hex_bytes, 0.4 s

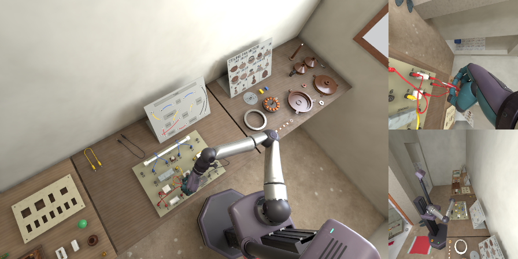R 40 1124 162, -67 73 -8, 10 -1 -99, 0, tips 18 35 106, 19 56 108, 7 45 63, -10 44 56, -22 42 51. Base. Camera 1323, 8 91 40, 100 -9 0

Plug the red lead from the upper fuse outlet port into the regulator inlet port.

8A667787B7C252D7CAFFF800800800800800800800800800800800800800800800800800800
